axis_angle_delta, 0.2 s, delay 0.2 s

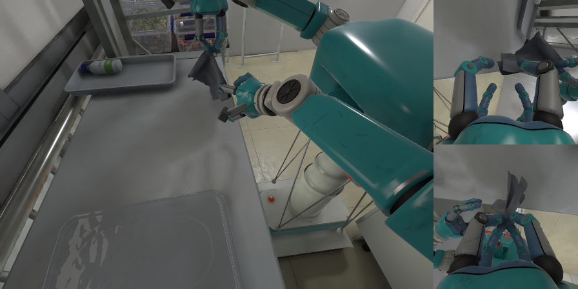R 478 -93 1097, -3 20 -98, -69 -71 -13, 3, tips 0 -9 121, 7 0 120, 0 7 120, -4 0 119. L 440 -3 1015, 37 -79 -49, 80 0 61, 54, tips 0 34 123, 34 0 123, 0 -34 123, -34 0 123. Camera 523 410 1328, -6 -64 -77, -99 12 -2

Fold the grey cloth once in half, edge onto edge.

right position: -0.1 0.0 0.1; rotation: -0.44 -0.73 -0.52 0.1; gripper: 0.0; thumb: 0.0 1.0 -0.6; index: -1.6 0.0 -1.0; middle: 0.0 -1.5 -0.9; ring: 1.2 0.0 -0.7
left position: -0.1 -0.3 0.0; rotation: -0.52 -0.23 0.82 1.8; gripper: 5.4; thumb: 0.0 -0.1 0.0; index: 0.0 0.0 0.0; middle: 0.0 0.0 0.0; ring: 0.0 0.0 0.0
